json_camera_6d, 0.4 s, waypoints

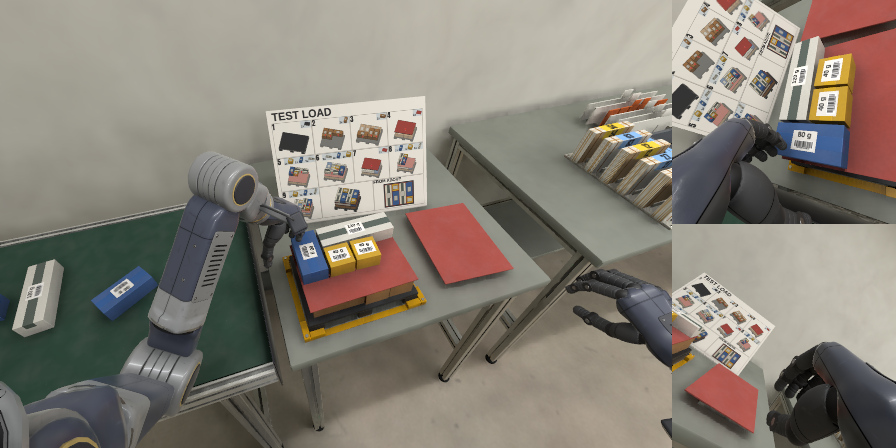R 407 127 528, -22 0 97, -22 -97 -5, 23, tips 15 28 125, 21 65 126, 4 65 125, -12 66 121, -28 67 110. L -105 47 628, -12 75 65, -50 52 -70, 76, tips 15 -1 124, 21 -92 125, 4 -92 125, -12 -92 122, -28 -94 107. Base. Camera 643, 0 -69 -73
{"right": {"position": [0.407, 0.127, 0.528], "rotation": [-0.950, 0.227, -0.216, -0.221, -0.974, -0.052], "gripper": 0.023, "thumb": [0.015, 0.028, 0.125], "index": [0.021, 0.065, 0.126], "middle": [0.004, 0.065, 0.125], "ring": [-0.012, 0.066, 0.121], "little": [-0.028, 0.067, 0.110]}, "left": {"position": [-0.105, 0.047, 0.628], "rotation": [0.859, 0.408, -0.308, -0.496, 0.518, -0.697], "gripper": 0.076, "thumb": [0.015, -0.001, 0.124], "index": [0.021, -0.092, 0.125], "middle": [0.004, -0.092, 0.125], "ring": [-0.012, -0.092, 0.122], "little": [-0.028, -0.094, 0.107]}, "base": [0.000, 0.000, 0.000]}

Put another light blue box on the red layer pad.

{"right": {"position": [0.407, 0.127, 0.528], "rotation": [-0.950, 0.226, -0.216, -0.221, -0.974, -0.051], "gripper": 0.023, "thumb": [0.015, 0.028, 0.125], "index": [0.021, 0.065, 0.126], "middle": [0.004, 0.065, 0.125], "ring": [-0.012, 0.066, 0.121], "little": [-0.028, 0.067, 0.110]}, "left": {"position": [-0.221, 0.057, 0.624], "rotation": [0.998, 0.055, -0.033, -0.062, 0.703, -0.709], "gripper": 0.076, "thumb": [0.015, -0.001, 0.124], "index": [0.021, -0.092, 0.125], "middle": [0.004, -0.093, 0.125], "ring": [-0.012, -0.092, 0.122], "little": [-0.028, -0.094, 0.108]}, "base": [0.000, 0.000, 0.000]}
